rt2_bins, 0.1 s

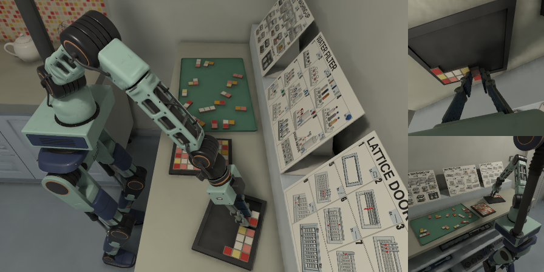R 615 -285 53, 45 -13 -88, 27 96 0, 24. Base. Camera 515 -697 835, -4 69 -73, 100 7 1

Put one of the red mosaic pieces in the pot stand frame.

0 128 128 127 128 128 128 225 128 128 128
